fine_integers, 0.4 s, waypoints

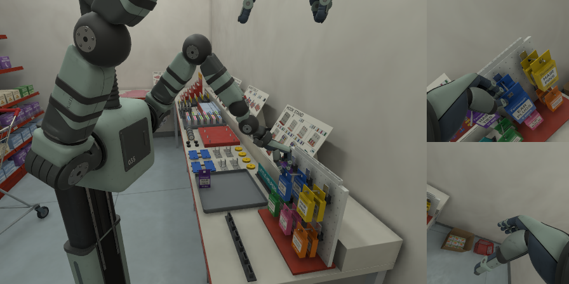R 526 -211 1554, 0 0 -100, 100 0 0, 81, tips 13 -10 103, 18 89 104, 3 89 105, -11 90 102. L 566 208 1105, 23 -19 -95, -91 -39 -14, 0, tips 13 -32 104, 20 -45 105, 5 -42 105, -8 -36 49. Base. Camera 545 -596 1523, -26 89 -38, 96 28 0
52591,-21122,155450,-22208,-22206,23,8060,1253,-1026,10332,1776,8897,10428,330,8946,10526,-1055,8989,10218,56571,20786,110504,25479,-17240,4718,0,1301,-3203,10416,1983,-4468,10548,533,-4226,10548,-825,-3561,4869,0,0,0

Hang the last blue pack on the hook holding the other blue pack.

52619,-21167,155420,-22215,-22212,43,8060,1252,-1025,10333,1776,8897,10428,329,8945,10527,-1056,8988,10219,58185,21451,110130,25025,-17783,4912,0,1302,-3705,10252,1941,-4268,10481,502,-3942,10415,-823,-3547,4853,5,2,0
